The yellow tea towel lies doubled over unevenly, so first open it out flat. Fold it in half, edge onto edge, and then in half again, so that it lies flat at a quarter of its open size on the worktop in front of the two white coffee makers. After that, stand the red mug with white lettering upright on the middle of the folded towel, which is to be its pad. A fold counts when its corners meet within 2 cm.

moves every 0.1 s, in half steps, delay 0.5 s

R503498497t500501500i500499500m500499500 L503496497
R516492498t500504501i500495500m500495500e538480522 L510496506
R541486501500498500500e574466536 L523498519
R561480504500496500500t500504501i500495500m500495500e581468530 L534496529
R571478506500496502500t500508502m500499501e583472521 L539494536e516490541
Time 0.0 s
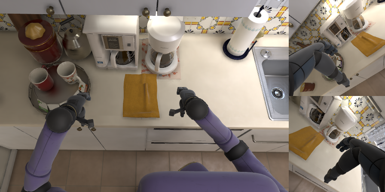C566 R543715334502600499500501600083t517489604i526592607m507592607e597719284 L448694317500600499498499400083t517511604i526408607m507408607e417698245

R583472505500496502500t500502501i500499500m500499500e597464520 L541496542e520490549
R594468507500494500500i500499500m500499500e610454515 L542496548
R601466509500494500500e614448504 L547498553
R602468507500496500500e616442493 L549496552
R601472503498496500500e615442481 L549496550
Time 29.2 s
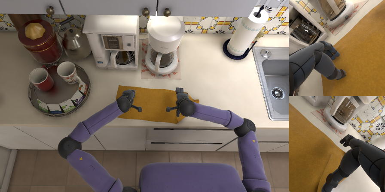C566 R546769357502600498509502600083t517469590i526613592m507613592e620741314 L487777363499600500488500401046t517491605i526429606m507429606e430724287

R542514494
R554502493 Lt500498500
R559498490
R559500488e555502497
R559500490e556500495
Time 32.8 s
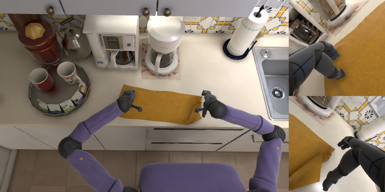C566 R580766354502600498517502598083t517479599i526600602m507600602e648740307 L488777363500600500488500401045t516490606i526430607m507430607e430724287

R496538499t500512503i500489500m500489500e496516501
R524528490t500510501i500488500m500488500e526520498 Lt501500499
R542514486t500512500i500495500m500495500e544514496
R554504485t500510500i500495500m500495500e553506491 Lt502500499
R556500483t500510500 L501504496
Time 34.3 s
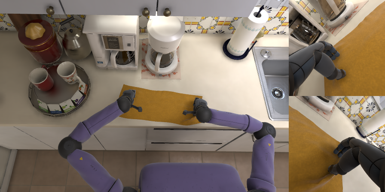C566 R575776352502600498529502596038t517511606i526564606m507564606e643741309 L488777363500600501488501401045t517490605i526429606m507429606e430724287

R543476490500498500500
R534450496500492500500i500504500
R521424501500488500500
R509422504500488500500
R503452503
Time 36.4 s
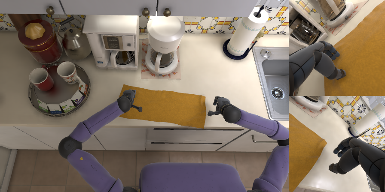C566 R597762348502600498521502598035t517515606i526565607m507565607e664735298 L488777363500600500488500401045t517490606i526430606m507430606e430724287

R466532504502498500500 L453498509500508500500i500492502m500492502
R480532503502498500500 L466512504
R494530499 L484522500500502500500
R501530498 L498526499
R503532495 L502526500
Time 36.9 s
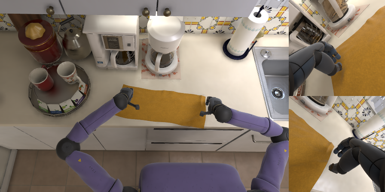C566 R587766349502600498517502599035t517515606i526565607m507565607e656736303 L484770364499600500485500401010t518468602i526443604m507443604e429722285

R503524495 L502518500
R501508498
hold
hold
Rt500508500i500495500m500495500 Lt500495500i500504500m500504500
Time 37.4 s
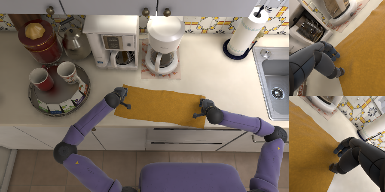C566 R582775350502600498515502599035t517515606i526565607m507565607e653740305 L476774365499600500481499402034t516484605i526435606m507435606e426725282

hold
Ri500495500m500495500 Li500504500m500504500
Rt501507499i500495500m500495500 Lt500496500i500504500m500504500
Rt501507499i500495500m500495500 Lt500496500i500504500m500504500
Ri500495500m500495500 Li500504500m500504500
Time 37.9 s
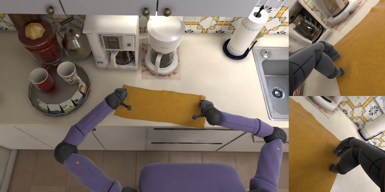C566 R582777350502600498515501599035t516514606i526565606m507565606e653742304 L476777365500600500481500402034t516485605i526435606m507435606e426726283

Rt501500500i500495500m500495500 Lt500496500i500504500m500504500
Rt500498500i500495500m500495500 Li500504500m500504500
Ri500495500m500495500 Lt500496500i500504500m500504500
Ri500496500m500496500 Lt501496500i500504500m500504500
Ri500496500m500496500 Lt501495500i500504500m500504500
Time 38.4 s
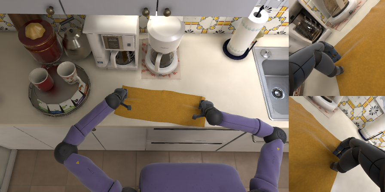C566 R582777350502600498515502599020t516522606i526557606m507557606e653742304 L476777365500600500481500402022t516479605i526441606m507441606e426726283

Ri500496500m500496500 Lt500495500i500504500m500504500
Ri500496500m500496500 Lt500495500i500504500m500504500
Ri500496500m500496500 Lt500495500i500504500m500504500
Ri500496501m500496501 Lt500495500i500504501m500504501
Ri500496501m500496501 Lt500494500i500504501m500504501
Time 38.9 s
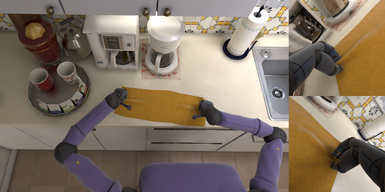C566 R582777350502600499515501599012t517523605i526550606m507550606e653742304 L476777365500600500481500402012t516475606i526447606m507447606e426726283

Ri500496500m500496500 Lt500494499i500505500m500505500
Rt501511498i500495497m500498499 Lt500493500i500506500m500506500
Rt502524493i500489493m500495497 Li500504499m500504499
Rt504533486i500483487m500491494 Lt502487496i500508496m500505498
Ri500483488 Lt503473488i500517490m500511494
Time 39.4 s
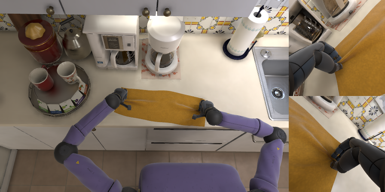C566 R582777350502600499515501599005t517522605i526543606m507543606e653742304 L476777365500600500481500402001t517469606i526453607m507453607e426726283

Rt503529487i500482488m500491495 Lt505464481i500524485m500515492
Lt505465481i500523485
Rm500490495
Rt504529487i500481488
hold
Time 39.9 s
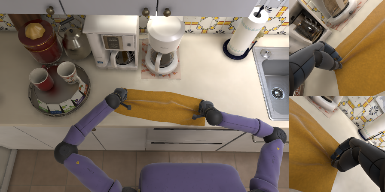C566 R582777350502600498515501599000t517528604i526540605m507540605e653742304 L476776366500600500481500402000t516467607i526455608m507455608e426726283

Rt504530486i500481487m500489494
hold
Ri500481487
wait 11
R501478498 L498478499500498500500
R502452500498498500500e499472502 L496452501500494500500e504478501
R498438511500494500500e497464503 L495438503500492500500
R497442523500492500500 L495442503500492500500
R492448537500492500500 L491448504500492500500
R492454543500490500500 L488452503500490500500
R492456545502490501500 L486454503500488500500
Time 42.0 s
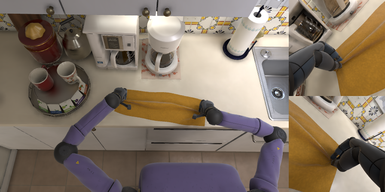C566 R582775350502600498515502599000t517528605i526540606m507540606e653741304 L476774366500600500482500402000t516466606i526456607m507456607e426725283

R492454545502490501500 L486454503500490502500
R492454545500490500500 L487454505500490502500
R493458541500490500500 L489458507500490500500
R497472523 L495472503
R501490506
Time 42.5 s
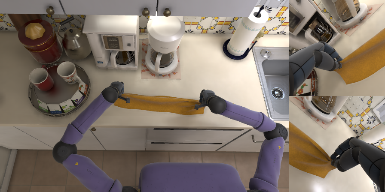C566 R580761359502600498507502600000t517528605i526540606m507540606e650734306 L473760367500600500491500400000t516466606i526456607m507456607e427720282

hold
hold
hold
hold
hold
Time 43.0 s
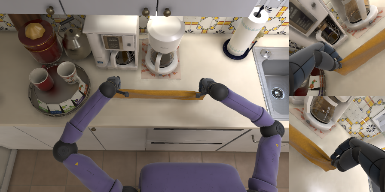C566 R578752368502600498500502600000t517528605i526540606m507540606e644729308 L470751369500600499498499400000t516466606i526456607m507456607e428716283

R503498497
hold
hold
hold
hold
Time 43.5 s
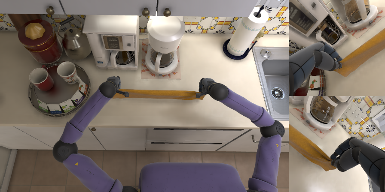C566 R579752368502600498500502600000t517528605i526540606m507540606e644729308 L470751369500600500498500400000t516466606i526456607m507456607e428716282

hold
hold
hold
hold
hold
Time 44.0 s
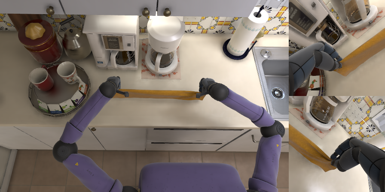C566 R579752368502600498500502600000t517528605i526540606m507540606e644729308 L470751369500600500498500400000t516466606i526456607m507456607e428716282

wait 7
R502508516504498499500 L500506516504500501500
R501520531508498500500 L501516531508500500500
R501526520513500501500 L501524520512500499500
R501524498516500500500 L501524496516500500500e487512487
R502520473518500500500e526514490 L501524469518498500500
R500518457518500500500 L501522452520500499500
R501518451518500500500 L498522449518500500500
R503522450518500500500 L499522451518500500500
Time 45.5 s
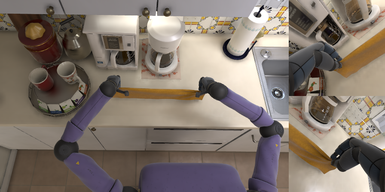C566 R579754372502600501499499600000t517528605i526540606m507540606e644730309 L470753373500600502498502400000t516466606i526456607m507456607e429717284

R503526452518500500500 L499524453518500500500
R501528452520500499500 L499526453520500499500
R500530455520500499500 L500528455520500499500
R500532455520500499500e513522493 L500528457521500501500
R502530454518500500500 L500528457519500502500
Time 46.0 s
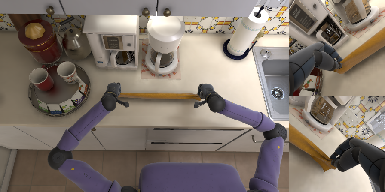C566 R579760366502598517500483598000t517528605i526540606m507540606e650735306 L470760366500598519499519402000t516466606i526456607m507456607e422722275

R504524454518500500500 L500526455518500500500
R501522452516500500500 L499524453518500500500
R501522452515500501500 L502522454515500501500
R501514469508500500500 L501514471508500500500
hold
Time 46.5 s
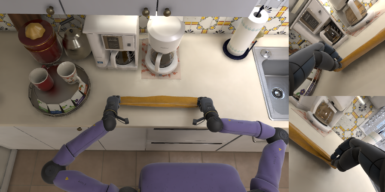C566 R579769354503593536499464593000t517528605i526540606m507540606e655741303 L470768355500593537499537407000t516466606i526456607m507456607e415731263

hold
hold
hold
hold
hold
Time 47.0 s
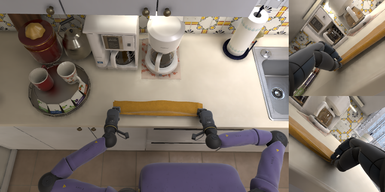C566 R579774344502588548499452588000t517528605i526540606m507540606e657748301 L470774344500587550499550413000t516466606i526456607m507456607e412737253

R502496500502500500500
hold
R501496498
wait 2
Rt503527488i500484489m500492495 Lt504470485i500519488m500511494
Rt501512496i500500497m500506500 Lt502489494i500503495m500497499
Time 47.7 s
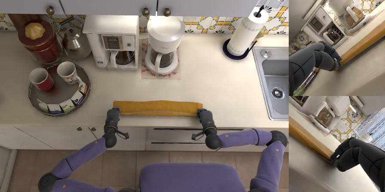C566 R579774344503587549499451587000t517528605i526540606m507540606e657748302 L470775344500587550499550413000t516466606i526456607m507456607e412737253

Rt500493500i500518500m500517501 Lt501511499i500486500m500485500
Rt500485501i500522501m500521501 Lt501518500i500482500m500480501
Rt500481501i500524500m500518500 Lt500523500i500478499m500483499
Rt500489501i500514500m500513500 Lt500514500i500488499m500488499
Ri500506500 Li500495499m500495499
Lt500505500
Lt500505500
Lt500506500
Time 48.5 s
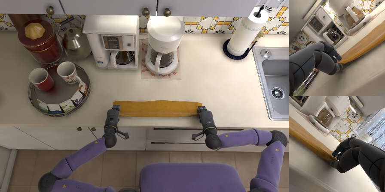C566 R579774344503587549499451587020t517521605i526557607m507557607e657748302 L470775344500587550499550413019t517476606i526442607m507442607e412737253

Rt499498500
Lt500506501
R501490494498500500500 L503488493498500500500
R501472487494500501500e499480502 L504470483494500499500t500506501
R511458485488500501500t500499500e508468498 L504454481490502500500t500503500
R526452490482500500500e524464488 L505450486484506502500t500498500
R543452498475500500500t500501500e536462477 L507452496478508501500t500497500
R553450508469500501500 L511450504472512503500t500497500
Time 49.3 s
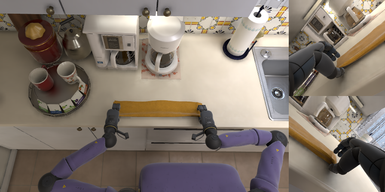C566 R579774344503587549499451587035t517515605i526566606m507566606e657748302 L470774344500587550499550413035t517484605i526434606m507434606e412737253

R560448510467500500500 L512450507470514503500
R564450510467500500500 L514452507470514503500
R551462506473500500500e518484481 L513462503476512502500e514466532
R525482500e512488489 L508480498
R506494499496500501500
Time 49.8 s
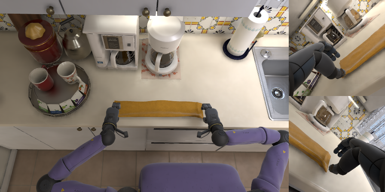C566 R584765341503593536499464593037t516514605i526566606m507566606e661740299 L470765341501592538495538408039t517488606i526434606m507434606e412734253

L500498498
hold
L511498502500508500500
L528502506499522502500
L541506507497534503500
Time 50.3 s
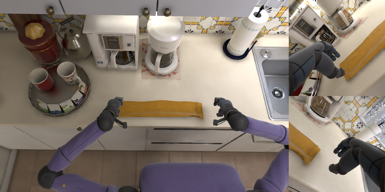C566 R596755343502599512499488599036t516514605i526566606m507566606e669733293 L473755343502599517485517403037t517486606i526434606m507434606e414726260

L547508505497538503500
L547508505497538503500
R501498496 L548510505499536504500
L548510505499536504500
R501498498 L550506503497536503500
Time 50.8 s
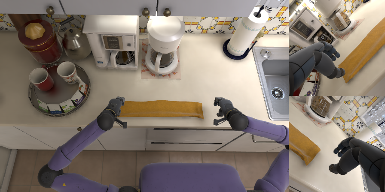C566 R596755343502599512500488599036t516514605i526566606m507566606e669732292 L476755343502599516477516404037t517486606i526434606m507434606e415726262

L550506505497536503500e522488542
L549506509497538503500e529488546
L549506509497538503500
L549506509497536503500
L549508507497536505500
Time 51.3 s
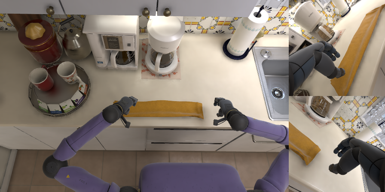C566 R596755343502599512499488599036t516514605i526566606m507566606e669732292 L488759345504599512445512417037t517486606i526434606m507434606e419724270

L549506507499536504500
L549506507499536504500
L549508507497538503500
L549508507497538503500e551508550
L549510507497536505500e552506545
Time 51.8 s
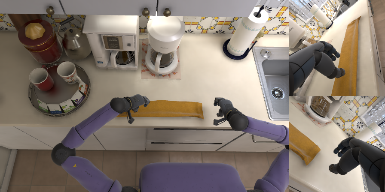C566 R596755343502599512500488599036t516514605i526566606m507566606e669732293 L501761348504600507420508440037t517486606i526434606m507434606e426722282

L549508507497536505500e556508544
L548510505497536503500
L540514503499530502500
L525522502499520502500
L513528501500510500500
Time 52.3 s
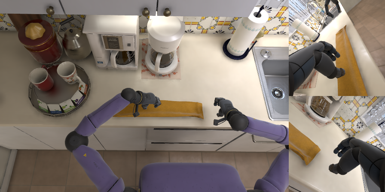C566 R596755343502599512500488599036t516514605i526566606m507566606e669732292 L514764350502600503404503471037t517486606i526434606m507434606e437724294

L504532499500504500500
L499534496
L498534499
L498526499
hold
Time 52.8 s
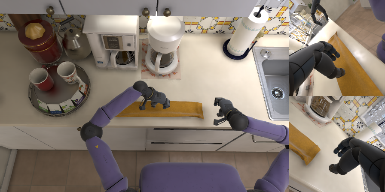C566 R597755343502599512500488599036t516514605i526566606m507566606e669732293 L525768352500600500400500500037t517486606i526434606m507434606e450727304

hold
L500504498t500499500
hold
Lt500495500i500505500m500505500
L500506498
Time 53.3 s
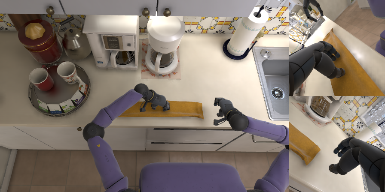C566 R597755343502599512500488599036t516514605i526566606m507566606e669732292 L526777353500600500400500502037t517486606i526434606m507434606e450732305

hold
Lt500495500i500504500m500504500
Li500504500m500504500
Lt500495500i500504500m500504500
Lt500495499i500504500m500504500
Lt500494499i500504500m500504500
